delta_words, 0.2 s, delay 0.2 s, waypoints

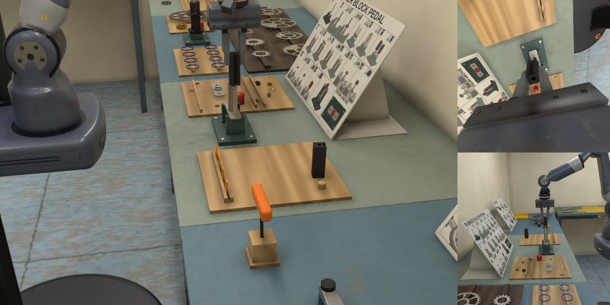R 5 409 1205, 0 100 0, -99 0 -16, 22. Base. Camera 1456, -1 47 88, 100 2 0

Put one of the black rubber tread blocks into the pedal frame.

R down 5 tipaway 0 close 5 B500500500
